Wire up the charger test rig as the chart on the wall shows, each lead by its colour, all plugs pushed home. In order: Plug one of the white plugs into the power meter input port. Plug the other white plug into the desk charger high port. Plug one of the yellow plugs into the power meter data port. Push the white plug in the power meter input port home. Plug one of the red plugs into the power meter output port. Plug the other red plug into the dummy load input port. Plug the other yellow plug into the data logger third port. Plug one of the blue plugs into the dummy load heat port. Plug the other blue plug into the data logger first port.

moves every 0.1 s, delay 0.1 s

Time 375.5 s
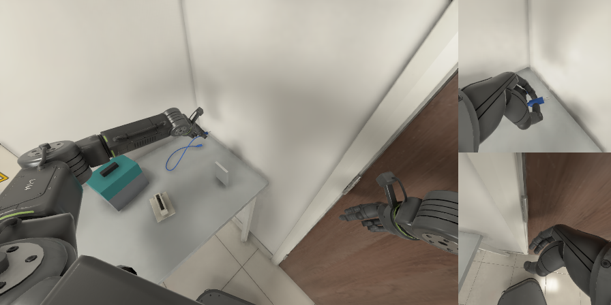C547 R574610297445581520579543542024t513521604i520558605m505557605r492534555l482532550e628559222 L475624390562578512546476415001t513472591i516454592m505462553r491464547l482465543e408577309 E518547

L522456463490495488500e490485497
L524460460489495488500
L526465457489495488500
L529468454489494488500
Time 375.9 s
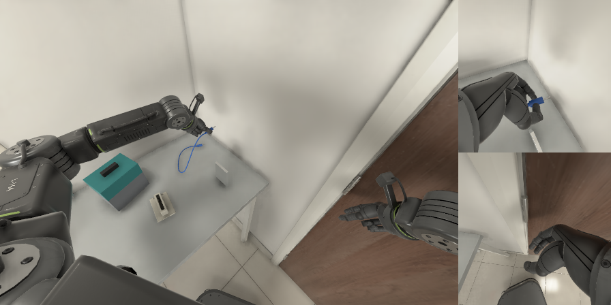C547 R574610297445581520580543543024t513521604i520558605m505557605r492534555l482532550e628559222 L483609378571570508548460422001t513472591i516454592m505462553r491464547l482465543e404572308 E518547

L530468453490494488500
L529469454490494489500
L527472457491495489500
L523478463492496491500
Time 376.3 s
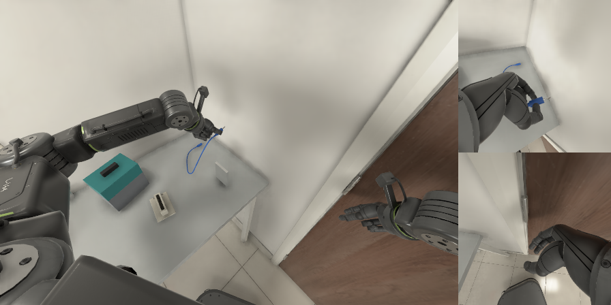C547 R574610297445581520579543542024t513521604i520558605m505557605r492534555l482532550e628559222 L494597361580560507547444432001t513472591i515454592m505462553r491464547l482465543e403571308 E518547

L517484472494497493500
L511490481
L505495490497500497500t502488494i502511493
Lt501492496i501508496
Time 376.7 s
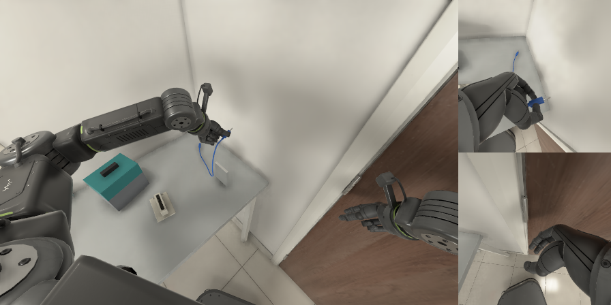C547 R574610297445581520580543542024t513521604i520558605m505557605r492534555l482532550e628559222 L499593353583555506545438436001t513472591i516454592m505462553r491464547l482465543e404571309 E518547

L500499498t501494497i501506497
L499499499500500500500
hold
hold
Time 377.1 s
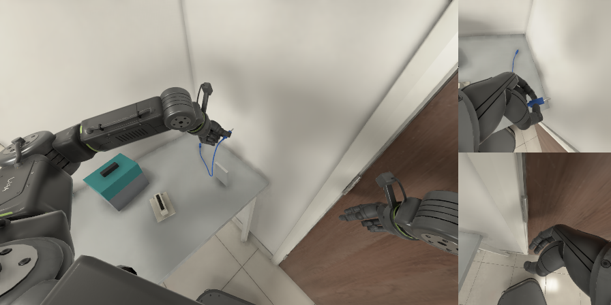C547 R574610297445581520580543542024t513521604i520558605m505557605r492534555l482532550e628559222 L499593353584554505545437436002t513472591i516454592m505462553r491464547l482465543e404571309 E518547

hold
hold
hold
B499500503
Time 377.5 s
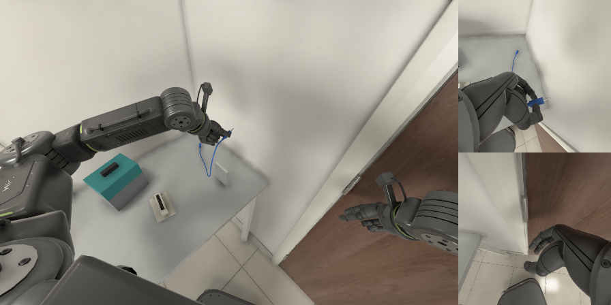C547 R574610297445581520580543542024t513521604i520558605m505557605r492534555l482532550e628559222 L499593353584554505545437436002t513472591i516454592m505462553r491464547l482465543e404571309 E518547

B496502513
B490505529
B484507545
B479509557
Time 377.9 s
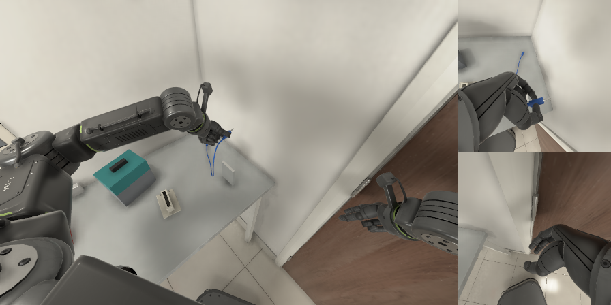C547 R573610297445581520579544542024t513521604i520558605m505557605r492534555l482532550e628559220 L499593353583555505545437437002t513472591i516454592m505462553r491464547l482465543e405570310 E518547

B477510565
L499499498 B476510569
B477509567
B479508560
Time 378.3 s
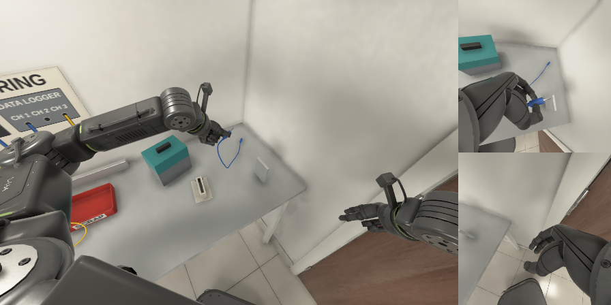C547 R574610297445581520580543542024t513521604i520558605m505557605r492534555l482532550e630559219 L499593353584554505545437436002t513472591i516454592m505462553r491464547l482465543e408571312 E518547

B483507548
B488505533
B494503517
B498501508
